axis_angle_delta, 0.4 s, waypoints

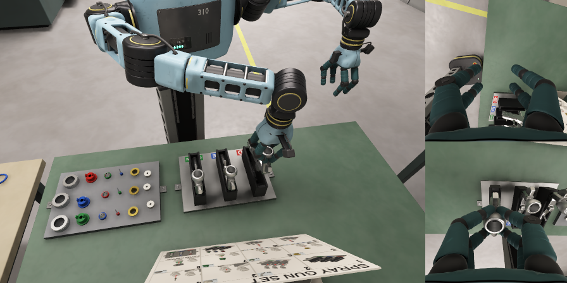R 519 60 186, -5 -1 -100, -20 -98 2, 0, tips 21 -9 128, 19 8 129, -19 8 129, -19 -13 130. L 381 401 216, 9 -1 -100, 99 -9 9, 49, tips 19 33 131, 19 -33 131, -19 -33 131, -19 33 131. Base. Camera 830 -237 715, -59 26 -77, 40 92 1

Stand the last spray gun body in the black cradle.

right position: 0.0 0.0 -4.1; rotation: 0.58 0.43 -0.69 0.7; gripper: 0.0; thumb: -0.3 1.5 -0.8; index: 0.0 -2.7 -1.8; middle: 0.0 -2.5 -1.6; ring: 0.0 3.0 -1.8
left position: 0.0 0.0 0.0; gripper: 4.9; thumb: 0.0 0.1 0.0; index: 0.0 -0.1 0.0; middle: 0.0 -0.1 0.0; ring: 0.0 0.0 0.0
base: 0.0 0.0 0.0
